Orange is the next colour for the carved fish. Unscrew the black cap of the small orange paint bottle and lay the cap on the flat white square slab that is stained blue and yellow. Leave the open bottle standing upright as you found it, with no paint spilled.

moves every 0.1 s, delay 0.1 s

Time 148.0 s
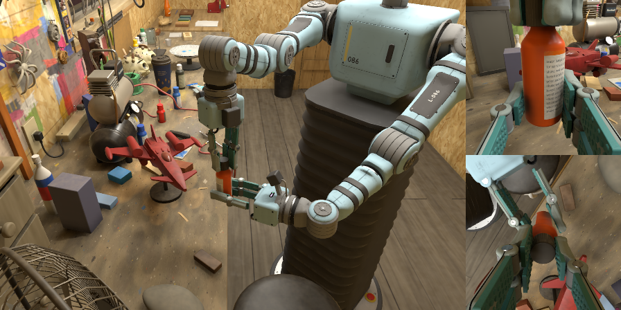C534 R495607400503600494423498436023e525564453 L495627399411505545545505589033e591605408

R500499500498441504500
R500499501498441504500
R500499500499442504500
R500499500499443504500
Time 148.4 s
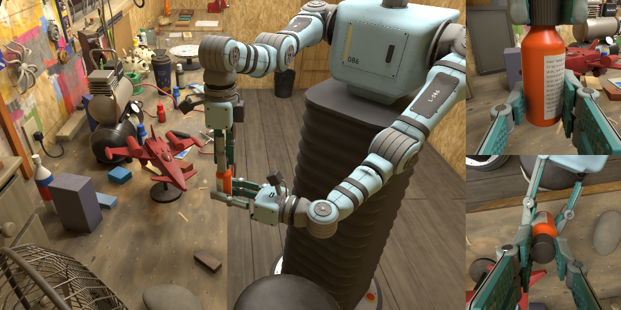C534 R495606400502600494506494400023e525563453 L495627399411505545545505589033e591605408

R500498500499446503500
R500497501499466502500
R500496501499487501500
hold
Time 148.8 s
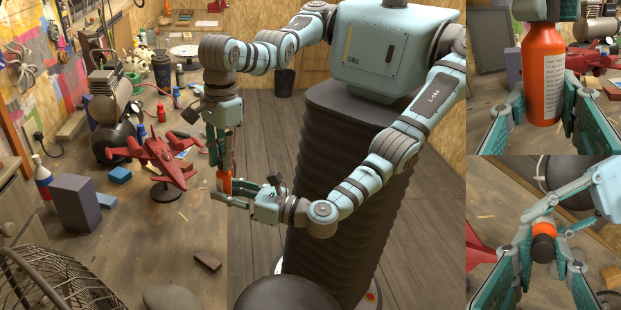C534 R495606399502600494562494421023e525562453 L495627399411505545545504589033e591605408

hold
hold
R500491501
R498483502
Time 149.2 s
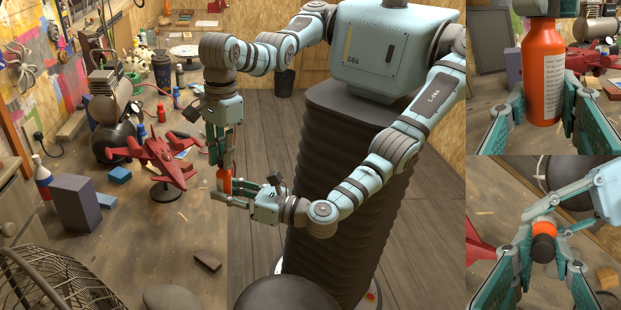C534 R495605400502600494563494423023e525563453 L495627399411505545545504589033e591605408

R489483505498505497500
R478489509495510495500
R469495513493514493500
R464501515492515492500
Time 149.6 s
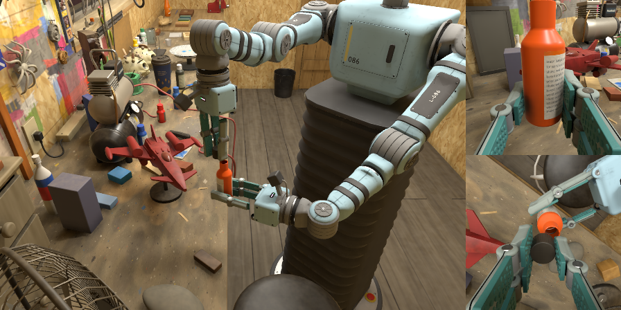C534 R491600401505599490557489419023e521558455 L495627399411505545545504589033e591605408

R463504518492516492500 L498501500503499501500
R465504519491517493500 L498503498506497502500
R468506522491517493500 L498505497505495501500
R470507525492516493500 L499505496503495500500
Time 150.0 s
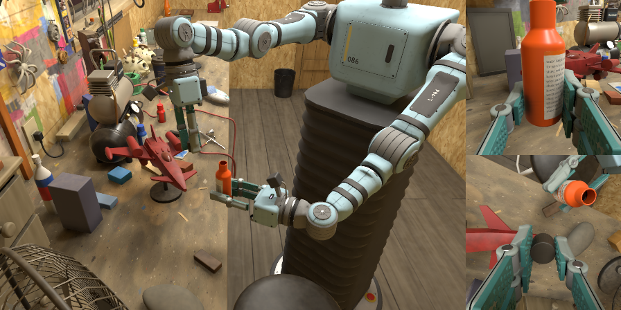C534 R477600409512596477536474410023e511559463 L494628398410502544544501590033e591604407

R472509530492516493500 L499503498501496500500
R474510534492517494500
R476511539492517493500
R479512542493517493500
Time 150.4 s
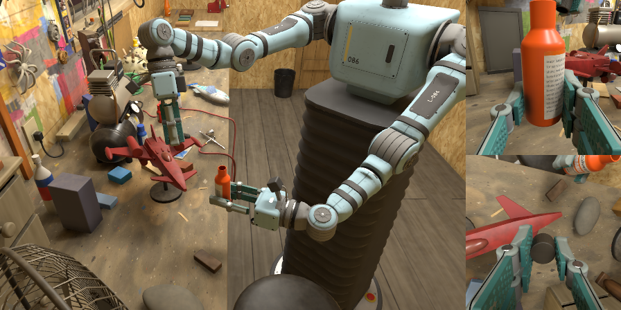C534 R464604422513591460508459409023e501576479 L494629397408501539539499592033e591606409

R481512547495517493500
R483512550497518492500 L501500500
R486512553499518491500
R489512553501517492500
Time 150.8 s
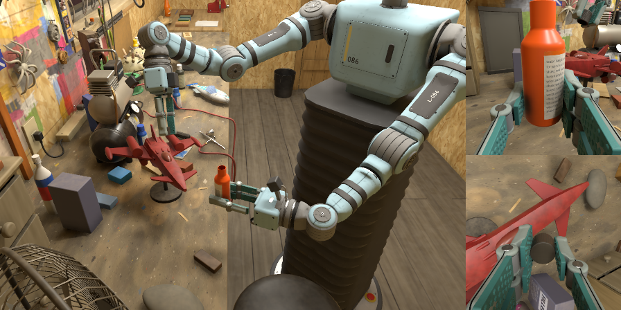C534 R456608439511587451484453413023e498585494 L494629397408501539539499592033e591606409

R491512553503517492500
R492512552505517492500
R494512550507518492500
R495513547509517492500
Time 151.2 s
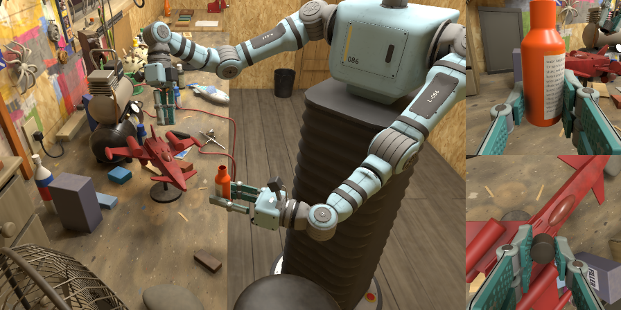C534 R452613461508587451458458419023e496590513 L494629398408501539539499592033e592606409

R496514543509516493500
R496516541510516494500
R497517539510517494500
R498518536510517495500
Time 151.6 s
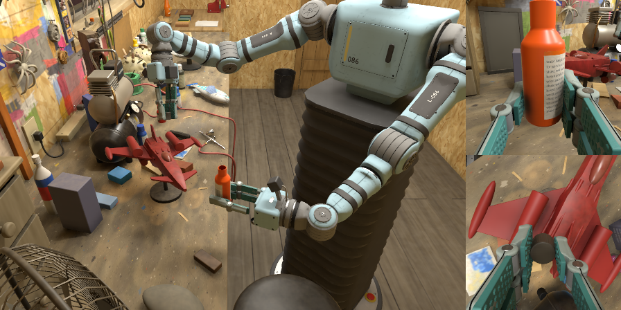C534 R451619479506591460436472428023e497590526 L494629397408501539539499592033e592606409

R498520533511516496500
R498523531511516496500
R499525528511517496500
R499527525511517497500
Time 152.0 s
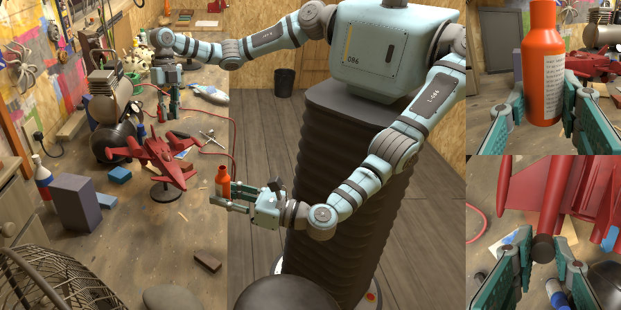C534 R450628495504596473417488445023e500592534 L494629398408501539539499592033e592606409

R499529522510517498500
R500531521510517499500
R500533519510517500500
R500536517510517500500
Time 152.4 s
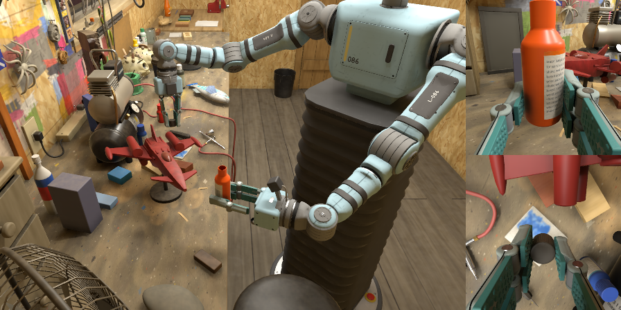C534 R449639503503599484407497463023e502594536 L494629397408501539539499592033e592606409

R500538515509516500500
R499538512508515501500
R499535509506511502500
R500530505504506502500
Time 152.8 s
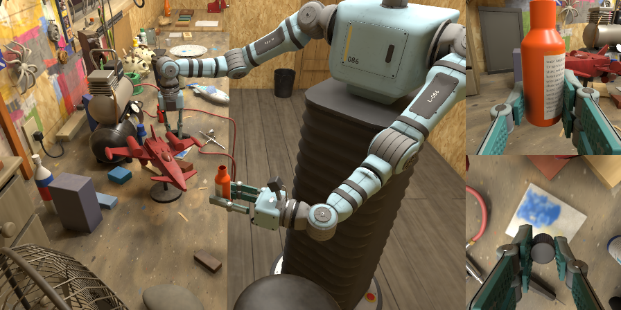C534 R449655509502600496401501485023e504600534 L494629397408501539539499592033e592606409

R501523502
R500516500501501501500
R500508499
hold
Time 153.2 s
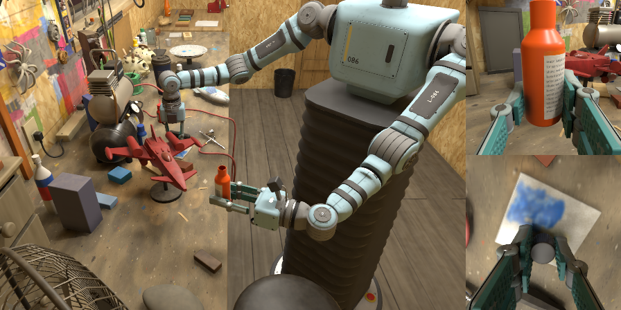C534 R449665511501600500400501491023e506603531 L494629397408501539539499592033e592606409

hold
R501500500
hold
R500501500
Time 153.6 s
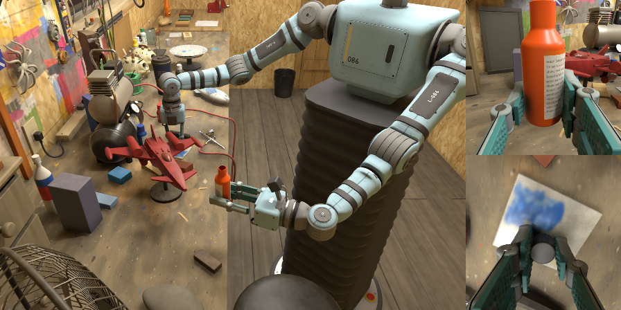C534 R449666511500600500400500491022e506603530 L494629397408501539539499592033e592606409

R500503500500499500500
R500503500
hold
R500501500500500500519
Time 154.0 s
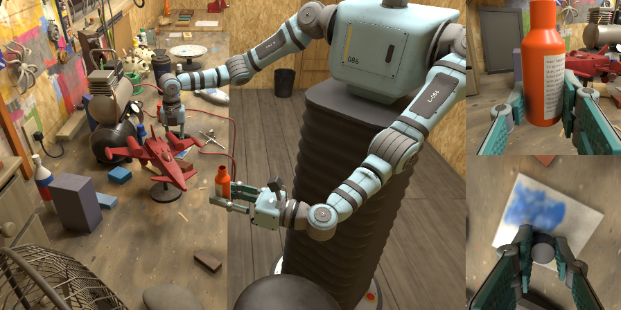C534 R449666511500600500400500491022e506603530 L494629397408501539539499592033e592606409

hold
hold
hold
hold
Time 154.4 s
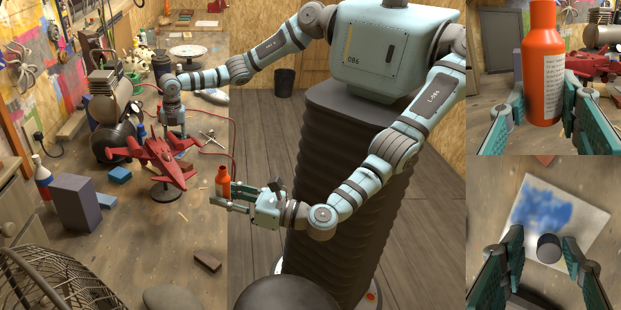C534 R449667511500600500400500491042e506603530 L494629397408501539539499592033e592606409

hold
R500495500
R500487499
R498475498500499500500
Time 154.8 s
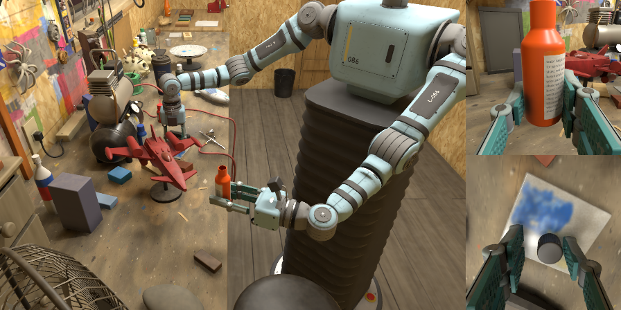C534 R449665511500600500400500491042e506603531 L494629397408501539539499592033e592606409

R495466495500497499500
R491458490499495499500
R487455485498492498500
R484453480498491497500
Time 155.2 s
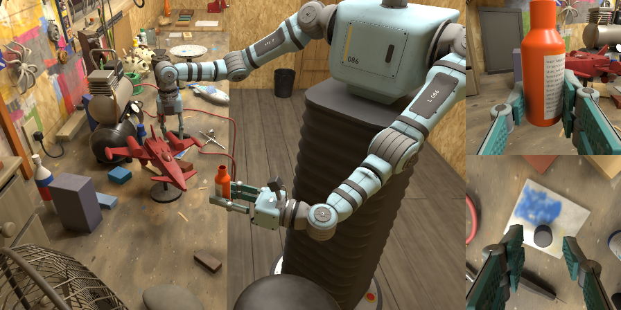C534 R446651508500600499401500485042e501597528 L494629398408501539539499592033e592606409

R483454476498490497500
R486455471498490497504
R488456466497490498500
R492460461497490498503
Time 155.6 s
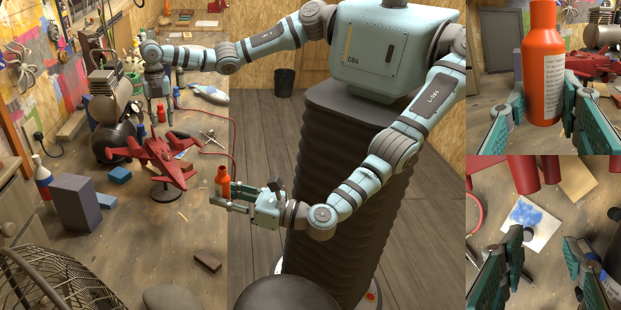C534 R440632498505600496404504472046e493583513 L494629397408501539539499592033e592606409

R497465458497491499500
R503469453497492499500
R508475451497493499500
R514481450496493498504
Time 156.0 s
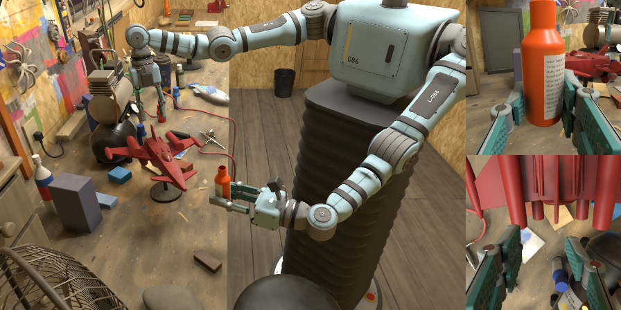C534 R439620483508599492408505461048e492572502 L494629397408501539539499592033e592606409

R519486450496493498500
R522491451496493498500
R524494451496494498500
R527496452497495498504
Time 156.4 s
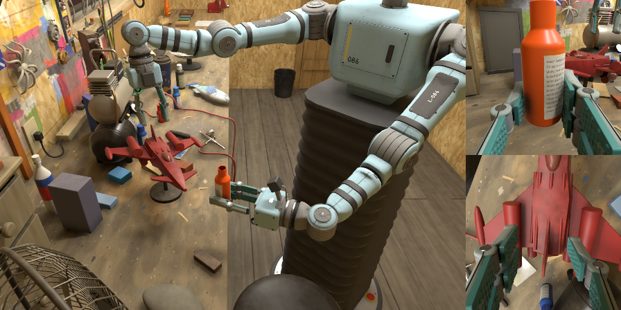C534 R445614462511599489413505452052e494566490 L494629397408501539539499592033e592606409

R529497452497494497500
R530499453496494497500
R531500454496495497500
R533501455496496498500
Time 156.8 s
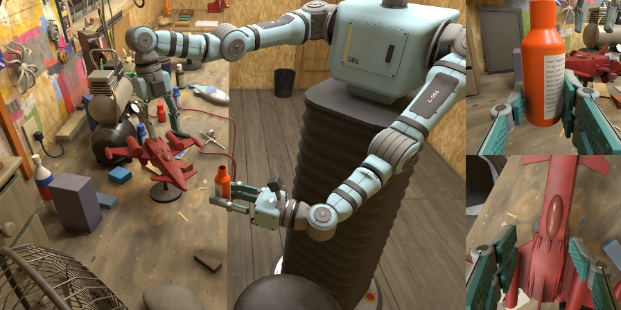C534 R458613440516598486417505444056e500566477 L494629397408501539539499592033e592606409

R534501457495496498500
R535502459495496498500
R538503459495496498500
R538504461495496498500
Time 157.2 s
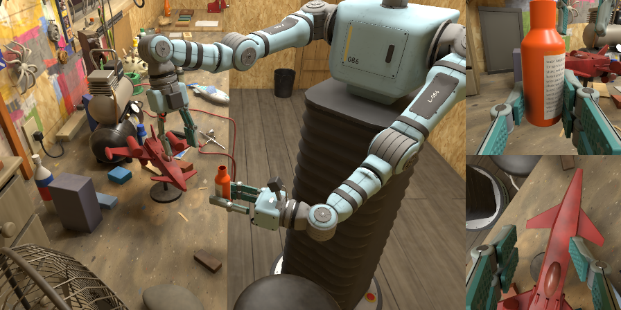C534 R471613422519596482421504439056e507571469 L494629397408501539539499592033e592606409

R538504463495497499500
R534504467496498499500
R529504471497498499500
R524505475
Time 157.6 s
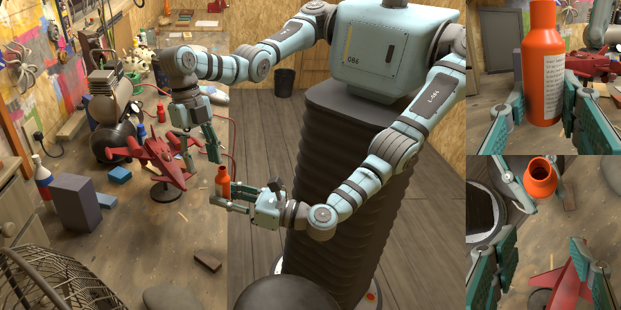C534 R485614408520595478423501436056e513575463 L494629397408501539539499592033e592606409

R519505479
R514504484
R510503488
R506502493
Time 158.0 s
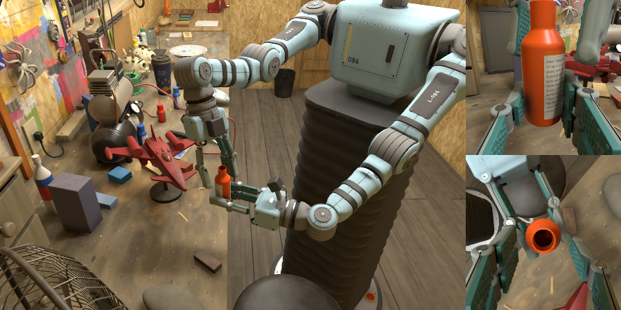C534 R494617398521595477424501435056e518571458 L494629397408501539539499592033e592606409

R503501497
hold
hold
R500500500500500500471
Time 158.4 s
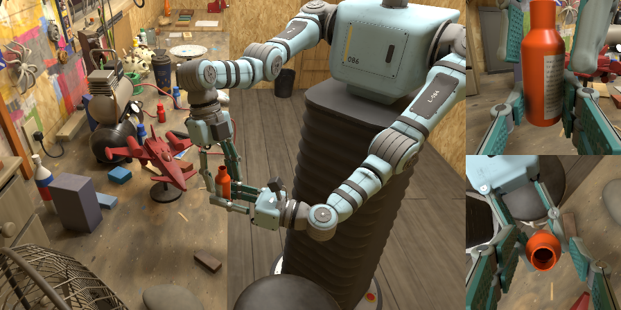C534 R495617397521595477424501435056e519571458 L494629397408501539539499592033e592606409

hold
hold
hold
hold
